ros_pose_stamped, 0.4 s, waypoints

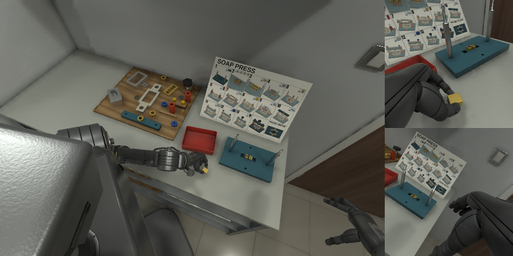R 542 -188 250, -10 26 -96, 72 68 12, 81, tips 13 -10 103, 18 89 104, 3 90 105, -11 90 102, -24 88 86. L 381 140 42, 25 -46 -85, -88 -47 0, 6, tips 13 -25 104, 13 -50 105, 6 -37 53, -8 -35 47, -18 -35 43. Base. Camera 187 -57 753, 29 47 -83, 88 -47 4
right_pose: {position: {x: 0.5423, y: -0.1885, z: 0.2502}, orientation: {x: -0.383, y: -0.913, z: -0.104, w: 0.096}}
right_gripper: {position: 0.0806}
right_thumb: {thumb_x: 0.0126, thumb_y: -0.0103, thumb_z: 0.1033}
right_index: {index_x: 0.0177, index_y: 0.0890, index_z: 0.1043}
right_middle: {middle_x: 0.0033, middle_y: 0.0895, middle_z: 0.1053}
right_ring: {ring_x: -0.0105, ring_y: 0.0899, ring_z: 0.1022}
right_little: {little_x: -0.0236, little_y: 0.0879, little_z: 0.0857}
left_pose: {position: {x: 0.3809, y: 0.1399, z: 0.0419}, orientation: {x: 0.826, y: -0.494, z: 0.233, w: 0.137}}
left_gripper: {position: 0.0065}
left_thumb: {thumb_x: 0.0129, thumb_y: -0.0248, thumb_z: 0.1039}
left_index: {index_x: 0.0132, index_y: -0.0502, index_z: 0.1051}
left_middle: {middle_x: 0.0056, middle_y: -0.0375, middle_z: 0.0529}
left_ring: {ring_x: -0.0080, ring_y: -0.0354, ring_z: 0.0474}
left_little: {little_x: -0.0181, little_y: -0.0346, little_z: 0.0430}
base: {forward: 0.0000, left: 0.0000, turn_left: 0.000}

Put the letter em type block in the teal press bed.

right_pose: {position: {x: 0.5423, y: -0.1883, z: 0.2504}, orientation: {x: -0.383, y: -0.913, z: -0.104, w: 0.097}}
right_thumb: {thumb_x: 0.0125, thumb_y: -0.0103, thumb_z: 0.1033}
left_pose: {position: {x: 0.4045, y: 0.1330, z: 0.0552}, orientation: {x: 0.706, y: -0.688, z: 0.118, w: 0.118}}
left_gripper: {position: 0.0000}
left_thumb: {thumb_x: 0.0139, thumb_y: -0.0371, thumb_z: 0.1006}
left_index: {index_x: 0.0159, index_y: -0.0375, index_z: 0.1011}
left_middle: {middle_x: 0.0056, middle_y: -0.0375, middle_z: 0.0528}
left_ring: {ring_x: -0.0081, ring_y: -0.0356, ring_z: 0.0471}
left_little: {little_x: -0.0179, little_y: -0.0346, little_z: 0.0430}
base: {forward: 0.0001, left: -0.0001, turn_left: 0.000}
